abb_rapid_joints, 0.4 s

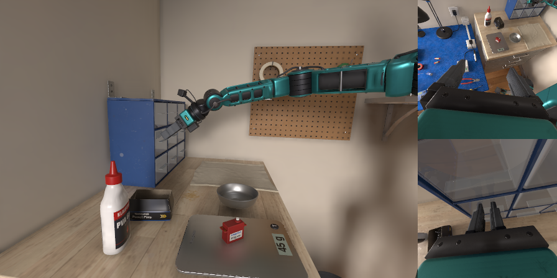R joints 60 91 -76 59 -103 27 26, 409 -820 177, 56 -56 -61, -71 -71 0, 16. L joints 89 32 -45 121 -87 85 21, 365 8 426, 30 -68 -67, -93 -37 -4, 94. Torso joints 270. Camera 708 -178 282, -60 -78 -17, -80 60 3
T_ROB_R: MoveAbsJ [60.4,91.3,-76.0,58.9,-102.5,26.7,26.2], vmax, fine, tool0;
T_ROB_R: g_MoveTo 16.4;
T_ROB_L: MoveAbsJ [89.1,32.2,-44.5,120.8,-86.6,84.8,21.5], vmax, fine, tool0;
T_ROB_L: g_MoveTo 94.0;
Set_torso [269.7];

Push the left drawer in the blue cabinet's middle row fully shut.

T_ROB_R: MoveAbsJ [59.6,97.3,-76.2,68.6,-108.3,27.4,34.7], vmax, fine, tool0;
T_ROB_R: g_MoveTo 21.4;
T_ROB_L: MoveAbsJ [89.1,32.3,-44.5,120.9,-86.5,84.8,21.5], vmax, fine, tool0;
